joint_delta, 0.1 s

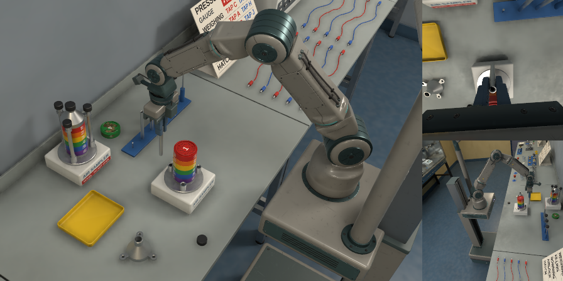R joints -33 35 -24 102 19 47 -1, 557 133 218, 0 0 -100, 1 -100 0, 11. Torso joints 614. Base. Camera -51 996 1249, 32 -63 -71, -85 -52 8

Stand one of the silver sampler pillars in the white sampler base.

R484477500544496479508489 B500500500
